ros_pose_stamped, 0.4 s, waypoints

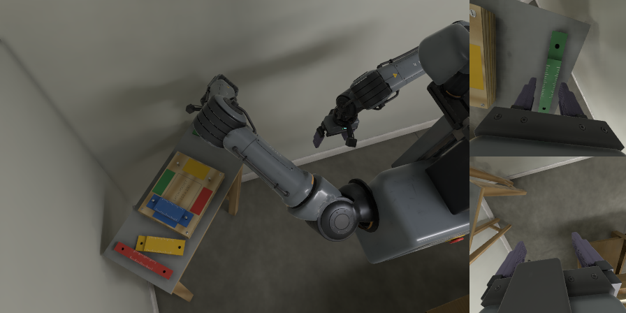R 314 63 195, 0 0 -100, 0 -100 0, 94. L 519 408 56, 0 0 -100, 78 -63 -1, 46. Base. Camera -110 548 1132, 43 -15 -89, -28 -96 3
right_pose: {position: {x: 0.3142, y: 0.0633, z: 0.1951}, orientation: {x: 1.000, y: 0.000, z: 0.000, w: 0.000}}
right_gripper: {position: 0.0940}
left_pose: {position: {x: 0.5190, y: 0.4081, z: 0.0558}, orientation: {x: -0.903, y: -0.429, z: 0.000, w: 0.003}}
left_gripper: {position: 0.0457}
base: {forward: 0.0000, left: 0.0000, turn_left: 0.000}

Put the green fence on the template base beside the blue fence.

right_pose: {position: {x: 0.3144, y: 0.0634, z: 0.1951}, orientation: {x: 1.000, y: 0.000, z: 0.000, w: 0.000}}
left_pose: {position: {x: 0.5212, y: 0.4054, z: 0.0528}, orientation: {x: -0.903, y: -0.430, z: 0.001, w: 0.000}}
left_gripper: {position: 0.0504}
